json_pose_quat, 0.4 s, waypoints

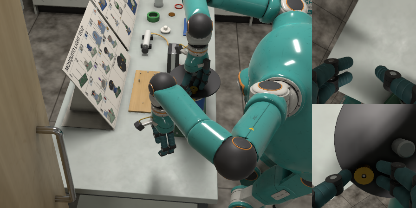R 312 141 214, 0 0 -100, -38 -92 0, 33, tips 0 -26 145, 12 25 147, -12 24 147. L 352 349 151, 0 0 -100, 68 -74 0, 30, tips 0 24 145, 12 -23 146, -12 -23 146. Base. Camera 102 1163 1140, 23 -68 -69, -95 -32 1
{"right": {"position": [0.312, 0.141, 0.214], "rotation": [0.001, -0.981, 0.196, -0.001], "gripper": 0.033, "thumb": [0.000, -0.026, 0.145], "index": [0.012, 0.025, 0.147], "middle": [-0.012, 0.024, 0.147]}, "left": {"position": [0.352, 0.349, 0.151], "rotation": [0.002, -0.932, -0.362, 0.001], "gripper": 0.030, "thumb": [0.000, 0.024, 0.145], "index": [0.012, -0.023, 0.146], "middle": [-0.012, -0.023, 0.146]}, "base": [0.000, 0.000, 0.000]}

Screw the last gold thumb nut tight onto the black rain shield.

{"right": {"position": [0.313, 0.140, 0.215], "rotation": [0.001, -1.000, -0.008, -0.001], "gripper": 0.034, "index": [0.012, 0.024, 0.147]}, "left": {"position": [0.352, 0.348, 0.152], "rotation": [0.000, -0.932, -0.362, 0.001], "gripper": 0.029}}
